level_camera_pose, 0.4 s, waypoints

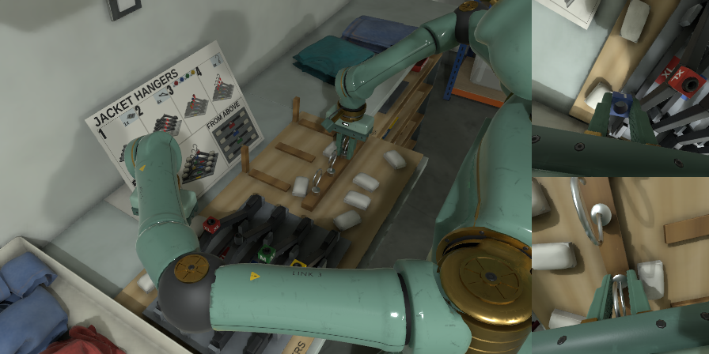R 203 764 895, 0 100 0, -84 0 55, 19. L -189 693 557, -1 100 1, 97 1 -25, 24. Base. Camera 807, 0 69 72, 100 1 0
R551691474500600500416500555019 L453673389499600501597501475024 B500500500

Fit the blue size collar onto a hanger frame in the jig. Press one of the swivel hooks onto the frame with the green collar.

R551691474500600500416500555000 L474662383500600500589500455000
